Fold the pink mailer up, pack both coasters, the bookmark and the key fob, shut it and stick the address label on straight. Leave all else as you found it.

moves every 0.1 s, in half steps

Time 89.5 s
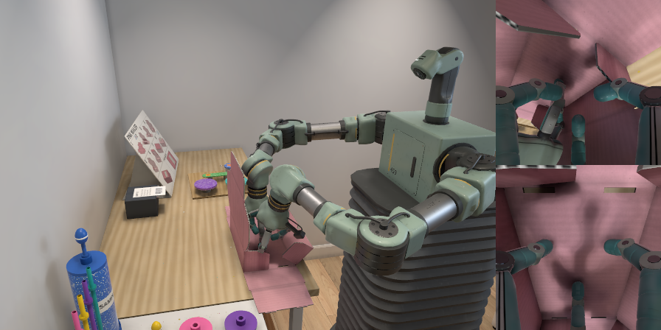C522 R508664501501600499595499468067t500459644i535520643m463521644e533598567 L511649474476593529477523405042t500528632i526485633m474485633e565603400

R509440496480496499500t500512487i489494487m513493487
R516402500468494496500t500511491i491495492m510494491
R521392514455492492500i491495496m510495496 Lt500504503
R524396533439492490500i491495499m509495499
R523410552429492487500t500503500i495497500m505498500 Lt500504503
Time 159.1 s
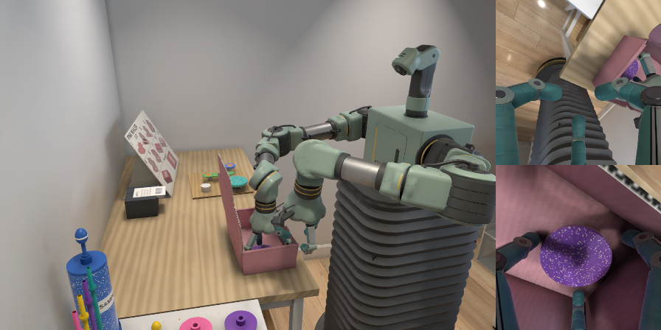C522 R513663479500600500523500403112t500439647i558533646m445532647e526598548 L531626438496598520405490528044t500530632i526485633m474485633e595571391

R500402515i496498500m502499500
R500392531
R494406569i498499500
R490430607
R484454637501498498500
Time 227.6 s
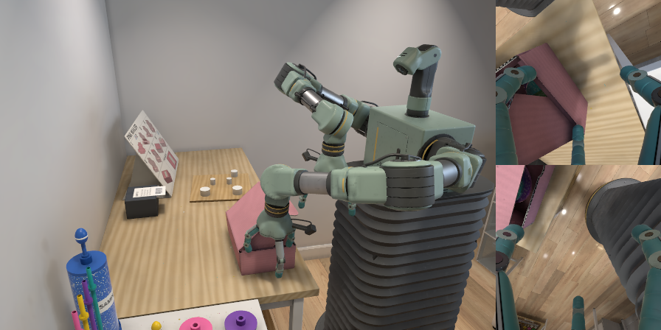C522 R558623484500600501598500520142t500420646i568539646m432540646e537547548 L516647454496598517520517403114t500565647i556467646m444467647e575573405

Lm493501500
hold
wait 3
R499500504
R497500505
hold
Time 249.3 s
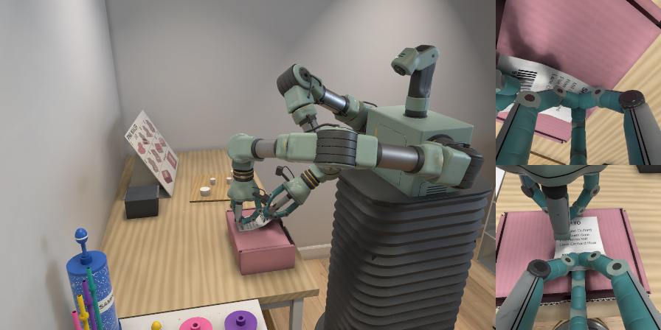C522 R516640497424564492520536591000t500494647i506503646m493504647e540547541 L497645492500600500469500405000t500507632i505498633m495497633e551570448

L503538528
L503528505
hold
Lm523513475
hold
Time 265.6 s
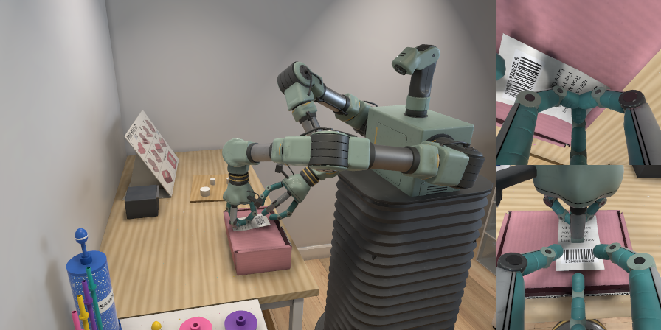C522 R516638498423564492519535592044t500470647i526515647m475514647e540546542 L494649495499600500467500406000t500507632i505498632m495498632e549574454

Rm499501500
R499500502
hold
R505496505
R522482518
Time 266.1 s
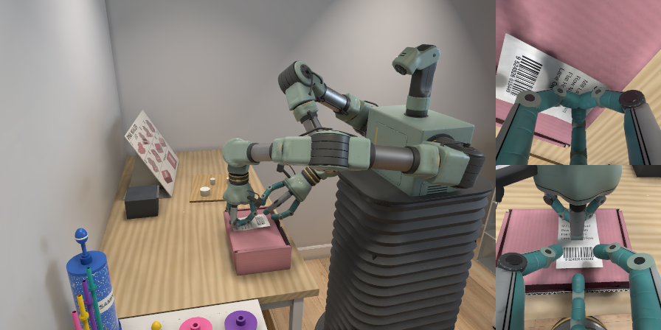C522 R517638498424564492520535592045t500470647i526515647m474515647e540545542 L494649495499600500467500406000t500507632i505498632m495498632e549574454

R540466538497502495500 L506510500
R541452571492508485500 L516496502
R531446601487514472500e489454648 L529480506
R516444624481522462500 L545480510501502498500
R511444636481526456500 L553488512
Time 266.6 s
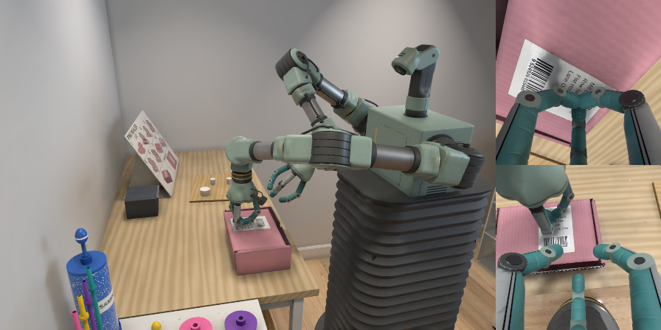C522 R523629514433573492531538587045t500469647i526515647m474515647e540537564 L497647495500600500466500406000t500507632i505498633m495498633e550571451

R506444638481530454500 L543510509
R503448635483530454500 L528526505
R500454622485528457500 L512524501
R499464603489524464500e555524651 L507510498
R499476564494516478500 L515494500
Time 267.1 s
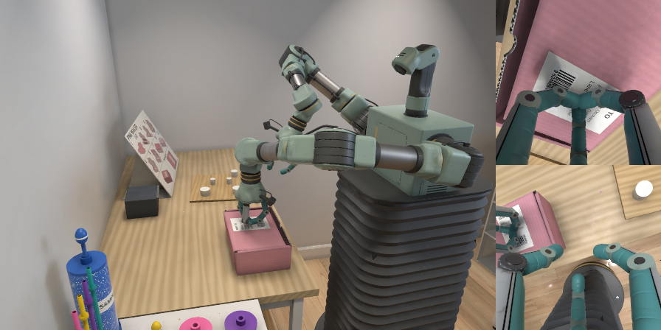C522 R524619543459591493561533572045t500469647i526515647m474515647e548539613 L503649497499600501466500406000t500507632i505498632m495498632e551571448

R500488529499508489500 L529480501
L544480506
R503496497 L552490506
L546514506
L528526503
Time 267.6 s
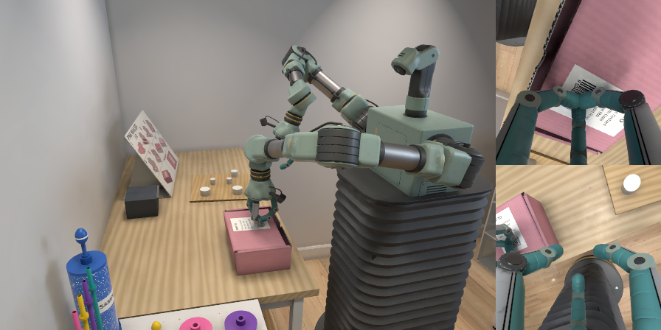C522 R524617547463593494565530570045t500469647i526515647m474515647e551539617 L511648498500600501466500406000t500507632i505498633m495498633e553568445

L512524503
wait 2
L504512499
hold
R501498498
hold
R501498496
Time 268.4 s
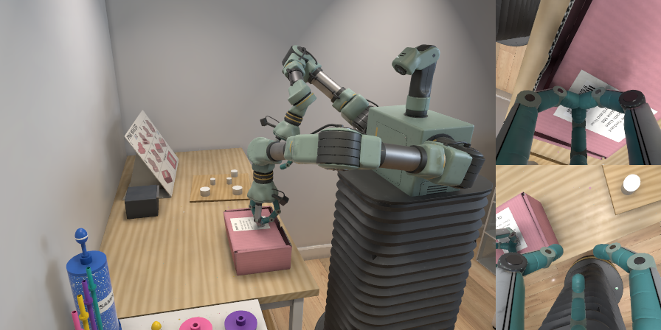C522 R524618547463593494565530570045t500469647i526515647m474515647e550539617 L512650498499600501466501406000t500507632i505498632m495498632e553569444

hold
hold
hold
Rt500496500i504502500m497502500 L507484488t500483487i477512477m523512477
Rt500488500i511506500m489506500 L515456469t500493496i487506491m512506491
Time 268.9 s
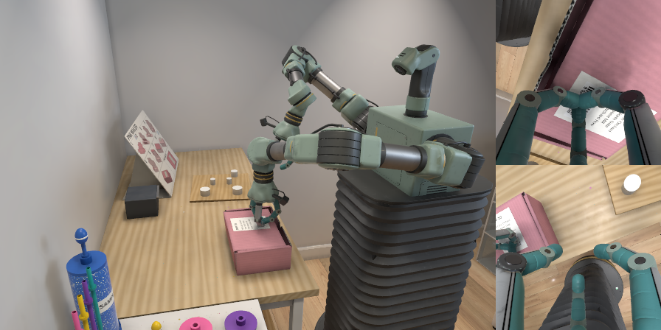C522 R524618547463593494565530570049t500467647i528516647m472516647e550539617 L513649497500600501466501406000t500507632i505498633m495498633e553569444

Rt500480500i518510500m483510500 L531430440498504499500t500521512i515490510m485491510
Rt500482500i516509500m484509500 L548420415500508500500t500541515i537478514m463478514
L560424400500512500500t500540512i539477512m461477512
Ri505503500 L564428393500512500500t500527503i529483505m471483505
L563432390500512500500
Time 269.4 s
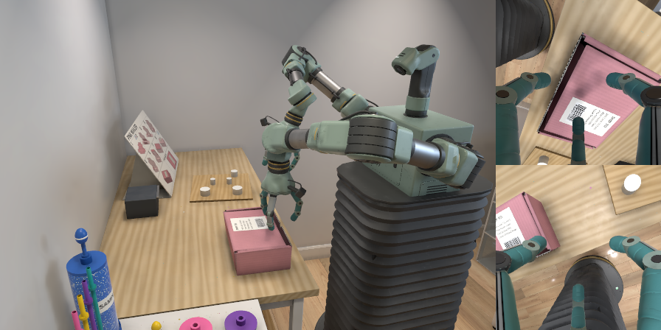C522 R524617547463593494564530570088t500447647i545526647m455526647e550539617 L523633478499600500459500409083t500549647i543476647m457475647e564557427

L561432388501512498500
L561432388501512498500t500503500e591458417
R502498501 L559432387499510498500
L557438397498510499500
L549448412498508499500
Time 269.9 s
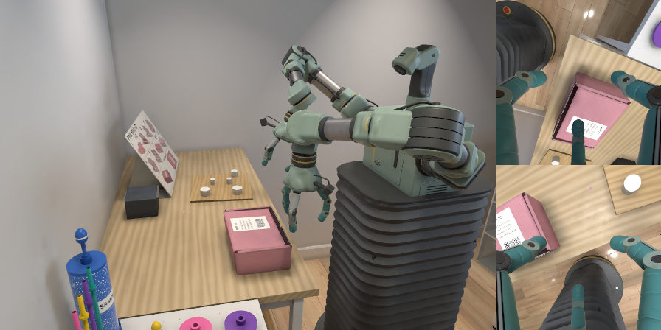C522 R524618547463593494565530570089t500447647i546526647m455526647e550539617 L536619454500600501452500412090t500553647i546474646m454474647e585548407

L533466445
hold
hold
hold
L501498502500502500500
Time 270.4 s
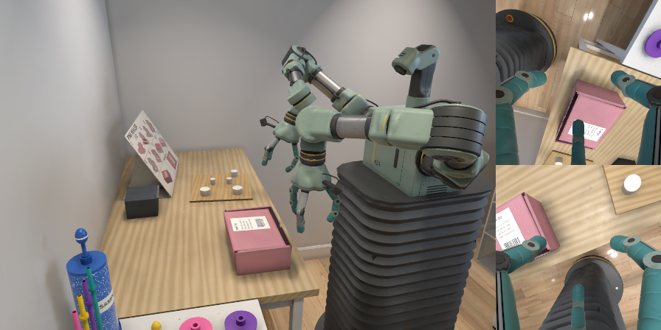C522 R524618547463593494565530570089t500447647i546526647m455526647e550539617 L538616449500600500451500413090t500553647i546474646m454474647e591547403

hold
hold
hold
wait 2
L499498502
R504498501
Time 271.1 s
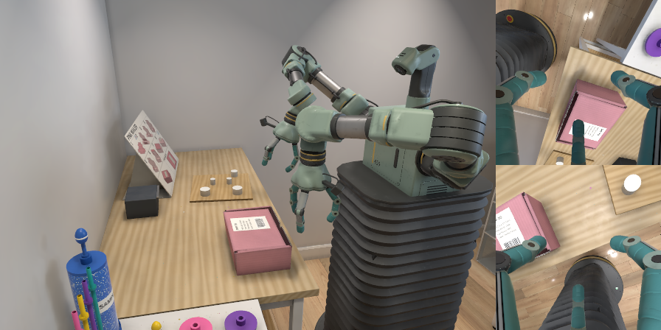C522 R524618547463593494565530570089t500447647i546526647m455526647e550539617 L538616449500600500450500413090t500553647i546474646m454474647e591547403

hold
hold
hold
hold
hold
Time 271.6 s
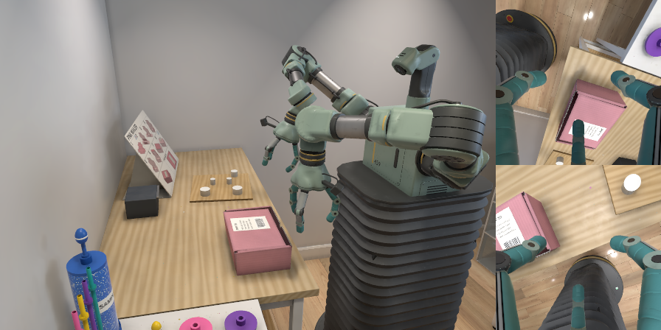C522 R524618547463593494565530570089t500447647i546526647m455526647e550539617 L538616449500600500450500413090t500553647i546474646m454474647e591547403

hold
hold
hold
hold
hold
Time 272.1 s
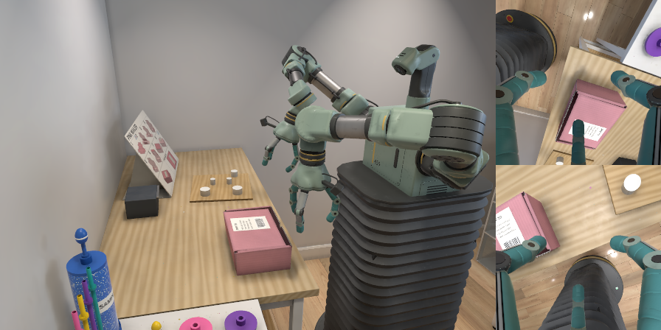C522 R524618547463593494565530570089t500447647i546526647m455526647e550539617 L538616449500600500450500413090t500553647i546474646m454474647e591547403

done
